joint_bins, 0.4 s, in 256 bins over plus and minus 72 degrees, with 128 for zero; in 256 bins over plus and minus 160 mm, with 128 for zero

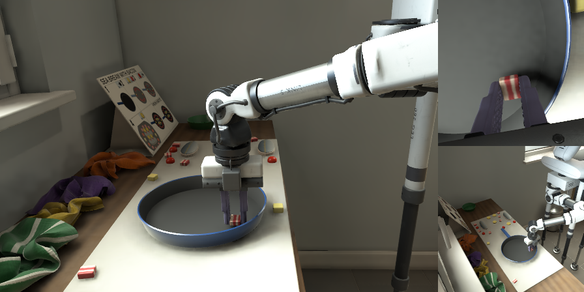R joints -89 104 100 123 84 74 57, 595 193 39, 0 0 -100, -100 -1 0, 21. Torso joints 580. Base. Camera 538 806 391, 12 -94 -31, -99 -11 -6

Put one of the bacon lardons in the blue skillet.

128 127 129 128 130 127 128 42 128 128 128 128
